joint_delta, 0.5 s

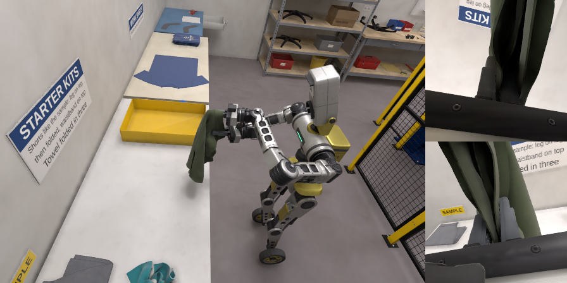R joints 58 6 -56 107 -22 -79 55, 564 17 1258, 100 8 5, 8 -100 0, 11. L joints 108 23 -83 100 30 -71 -104, 590 8 1361, 98 -18 -12, 18 98 0, 4. Torso joints 485. Base. Camera 687 883 2010, -10 -72 -68, -99 4 11

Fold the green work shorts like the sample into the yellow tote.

R488511481507486501520499 L501500501500499500499501 B500500500
